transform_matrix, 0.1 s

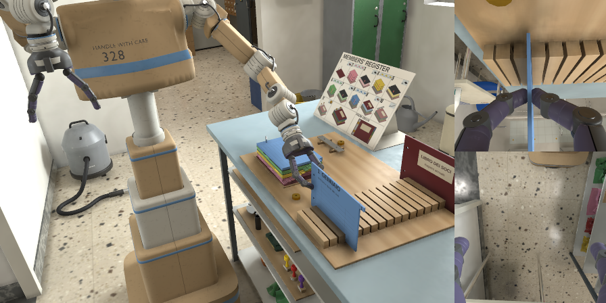R 471 -217 395, 0 0 -100, 0 100 0, 126, tips 0 -74 146, 0 74 147. L 633 370 92, 77 -1 -64, 2 100 0, 0, tips 0 7 145, 0 -7 146. Base. Camera 1410 -108 679, -85 26 -46, 34 93 -10
right matrix: -1.000 0.000 -0.002 0.471 0.000 1.000 -0.002 -0.217 0.002 -0.002 -1.000 0.395; gripper: 0.126; thumb: 0.000 -0.074 0.146; index: 0.000 0.074 0.147
left matrix: -0.643 0.020 0.765 0.633 0.013 1.000 -0.015 0.370 -0.766 0.000 -0.643 0.092; gripper: 0.000; thumb: 0.000 0.007 0.145; index: 0.000 -0.007 0.146
base: 0.000 0.000 0.000

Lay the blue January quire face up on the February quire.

right matrix: -1.000 0.000 -0.002 0.470 0.000 1.000 -0.002 -0.217 0.002 -0.002 -1.000 0.395
left matrix: -0.655 0.020 0.756 0.629 0.012 1.000 -0.016 0.370 -0.756 -0.002 -0.655 0.122; thumb: 0.000 -0.021 0.127; index: 0.000 0.034 0.115
